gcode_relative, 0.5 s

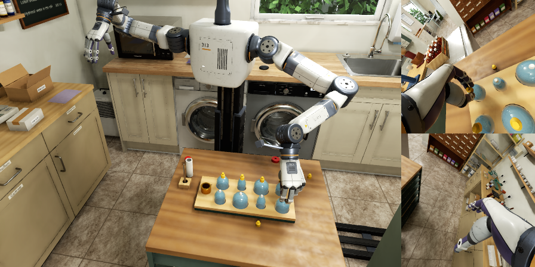R 378 -420 433, 0 0 -100, 100 0 0, 96, tips 15 -12 123, 21 106 124, 4 106 125, -13 107 122, -28 104 102. L 538 428 83, 0 0 -100, -91 -40 0, 12, tips 15 -31 124, 24 -57 125, 6 -61 125, -10 -43 56, -22 -42 51. Base. Camera 1286 469 818, -75 -36 -55, -42 91 -2

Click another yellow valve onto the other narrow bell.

T2 G91 G1 X-46.9 Y13.6 Z36.7 A-0.4 B0.2 C-1.0 S26.2
T2 M100 (thumb) -0.1 3.3 0.0
T2 M100 (index) 0.2 -8.9 0.0
T2 M100 (middle) 0.0 -4.6 -0.1
T2 M100 (ring) 0.1 4.2 9.2
T2 M100 (little) -0.5 0.9 5.3
